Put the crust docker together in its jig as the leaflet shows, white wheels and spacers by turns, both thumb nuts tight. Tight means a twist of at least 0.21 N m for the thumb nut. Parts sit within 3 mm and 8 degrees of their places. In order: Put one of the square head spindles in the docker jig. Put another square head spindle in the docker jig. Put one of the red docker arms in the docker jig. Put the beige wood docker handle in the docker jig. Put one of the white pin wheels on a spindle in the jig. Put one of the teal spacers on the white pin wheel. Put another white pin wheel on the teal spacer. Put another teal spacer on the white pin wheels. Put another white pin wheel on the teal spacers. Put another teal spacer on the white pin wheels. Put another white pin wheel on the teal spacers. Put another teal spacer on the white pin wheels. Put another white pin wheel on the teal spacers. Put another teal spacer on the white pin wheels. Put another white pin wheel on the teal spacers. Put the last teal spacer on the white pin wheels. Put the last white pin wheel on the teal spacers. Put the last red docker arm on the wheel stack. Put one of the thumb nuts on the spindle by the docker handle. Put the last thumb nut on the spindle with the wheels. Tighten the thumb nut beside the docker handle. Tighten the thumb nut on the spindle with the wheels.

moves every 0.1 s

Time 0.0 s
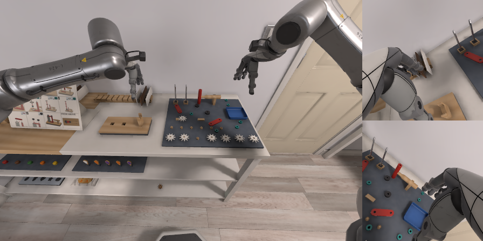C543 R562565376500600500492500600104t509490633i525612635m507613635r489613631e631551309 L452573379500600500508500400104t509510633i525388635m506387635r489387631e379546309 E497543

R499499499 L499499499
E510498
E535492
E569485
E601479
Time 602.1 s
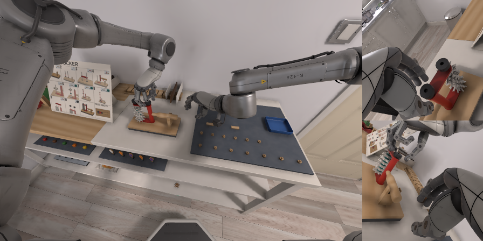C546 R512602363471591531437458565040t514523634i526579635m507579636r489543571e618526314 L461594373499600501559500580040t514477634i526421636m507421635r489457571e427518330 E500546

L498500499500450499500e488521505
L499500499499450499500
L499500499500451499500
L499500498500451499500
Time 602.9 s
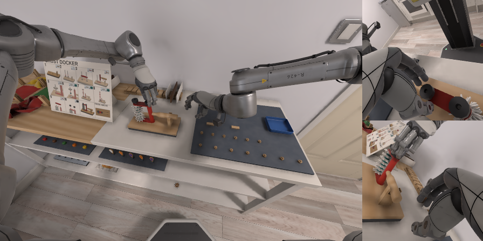C546 R512602363471591531437458565040t514523634i526579635m507579636r489543571e619526314 L461594373499600499428500570040t514477634i526421636m507421635r489457571e404523325 E500546

L499498499501450498500e459490476
L500498498501450498500
L500498498501450498500
L500499498501450499500
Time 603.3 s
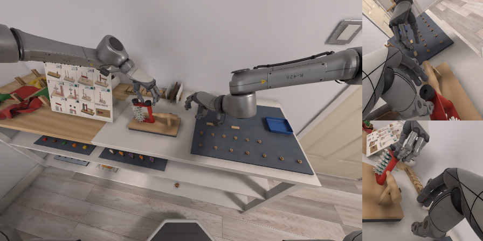C546 R512602363471591531437458565040t514523634i526579635m507579636r489543571e619526314 L461594373499600499400499504040t514477634i526421636m507421635r489457571e389518314 E500546

L500500499501450499500
L500500498501454499500
L500500498501460499500
L500500498502469499500
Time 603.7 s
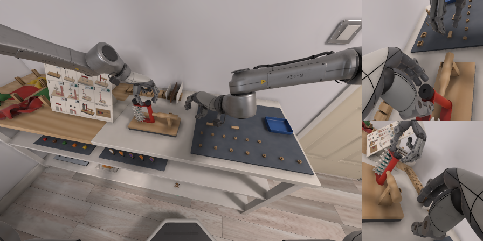C545 R512602363471591531437458565040t514523634i526579635m507579636r489543571e619526314 L461595373500600499417500445040t514477634i526421636m507421635r489457571e387506305 E500546

L501500499502477500500
L500500499501485500500
hold
hold
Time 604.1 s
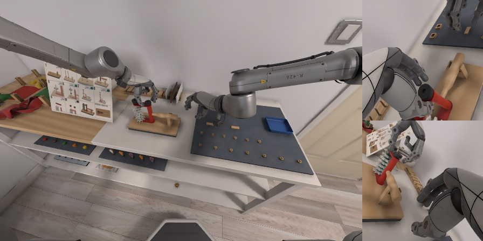C546 R512602363471591531437458565040t514523634i526579635m507579636r489543571e618526314 L460595373501600500428500431040t514477634i526421636m507421635r489457571e391498304 E500546

hold
Lt501496500i500505500m499504500
Lt501495500i500506500m499505500
Lt501495500i500506500m500505500
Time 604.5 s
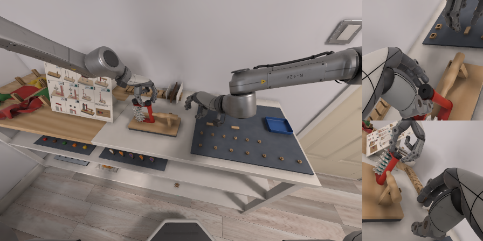C546 R512602363471591531437458565040t514523634i526579635m507579636r489543571e619526314 L460595373501600500428500431032t515474634i526426636m506425635r489457571e392498304 E500546

Lt501496500i500506500m500505500
Lt501496500i500506500m500505500
Lt501496500i500507500m500505500
Lt500501500i500502500m500505500
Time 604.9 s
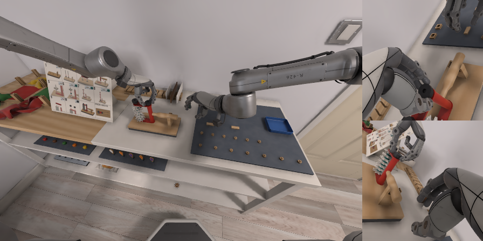C546 R512602363471591531437458565040t514523634i526579635m507579636r489543571e619526314 L460595373501600500428500431025t515471635i526431636m507430636r489457571e392498304 E500546

Lm500505500
L500499499500502500500t501494499i499505499m500502499
L500499499500506500500t501487497i499507498m500502498r500500497
L500499499500511500500t502486497i499507498
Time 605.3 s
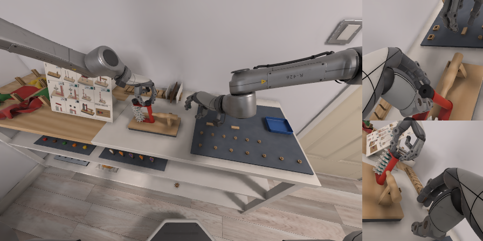C546 R512602363471591531437458565040t514523634i526579635m507579636r489543571e619526314 L460595373500600500424500435023t515471634i526432636m507432635r489457570e390499304 E500546

L500499498500517500500t501487497i499508498m500504499r500500497
L500499499500523500500t501488498m500504499r500500497
L500499499500528500500t501489498r500500497
L500499499500531499500t501487497i498509497m500505498r500500497e496528513
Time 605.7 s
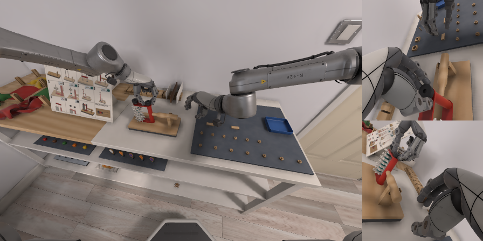C546 R512602363471591531437458565040t514523634i526579635m507579636r489543571e619526314 L461595373500600500406500465023t515471635i527432636m507432635r489457566e385510306 E500546

L500499499500532499500t501485496i498510497r500499497
L501499499500532500500t502484496m500506498r500499497
L501499499500532500500t502484496r500499497
L501499499500531500500t502484496
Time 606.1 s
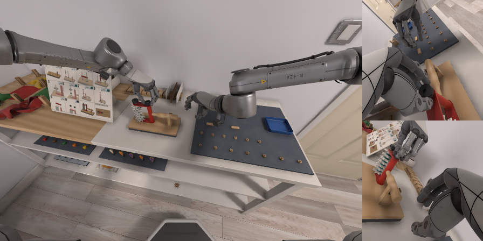C546 R512602363471591531437458565040t514523634i526579635m507579636r489543571e619526314 L461595373501600500401501511022t515470634i526432636m507432635r489455562e387518312 E500546

L500499499500531500500t502484496r500499498
L500499499500532501500t502484496
L501500499500532501500t502484496r500498499
L501499499500532501500t502484496
